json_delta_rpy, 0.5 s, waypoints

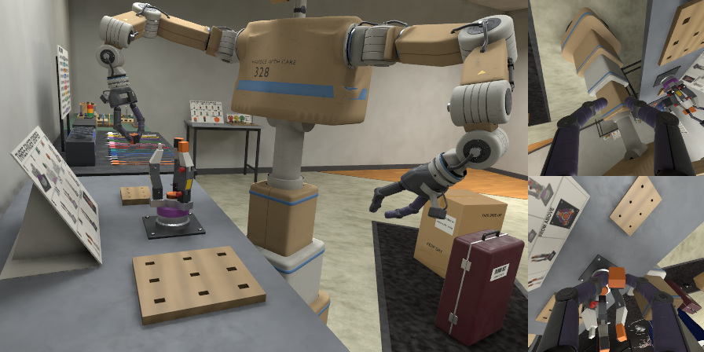R 385 -325 248, -20 15 -97, -97 -18 18, 17, tips 0 -16 145, 0 18 146. L 266 429 188, -19 -67 -72, 74 -57 34, 25, tips 0 21 146, 0 -20 147. Base. Camera 1002 649 422, -78 -58 -24, -61 79 8

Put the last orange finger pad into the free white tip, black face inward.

{"right": {"position": {"x": 10.0, "y": 116.7, "z": 37.9}, "rotation": {"roll": 6.2, "pitch": -6.1, "yaw": 37.6}, "grip": 0.02, "thumb": {"thumb_x": 0.0, "thumb_y": 26.1, "thumb_z": -14.0}, "index": {"index_x": 0.0, "index_y": -39.3, "index_z": -23.3}}, "left": {"position": {"x": 0.2, "y": 0.4, "z": -0.1}, "rotation": {"roll": -0.1, "pitch": -0.2, "yaw": 0.1}, "index": {"index_x": 0.0, "index_y": 0.0, "index_z": -0.1}}, "base": {"forward": -0.1, "left": -0.2, "turn_left": 0.1}}
